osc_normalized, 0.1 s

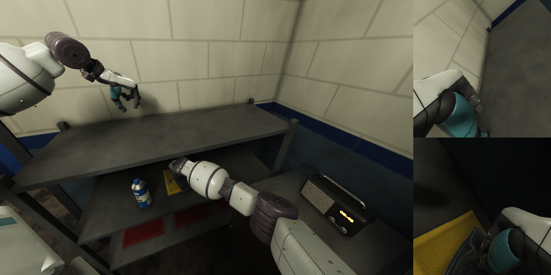R 620 469 853, 30 -5 -95, 40 91 8, 0, tips 21 48 154, 25 66 156, 9 56 79. L 509 602 1344, 12 24 -96, -96 27 -5, 16, tips 22 -33 153, 23 -84 155, 9 -54 93. Head 25 33. Camera 117 37 1563, 76 35 -54, 42 -91 0

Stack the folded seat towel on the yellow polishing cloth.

[0.005, 0.009, -0.002, 0.000, 0.000, 0.000, 1.00, 0.000, 0.000, 0.000, 0.000, 0.000, 0.000, 0.000, 0.000, 0.000, 0.000, 0.000, 0.000, 0.000, 0.000, 0.000, 0.74, 0.000, 0.000, 0.000, 0.000, 0.000, 0.000, 0.000, 0.000, 0.000, 0.000, 0.000]
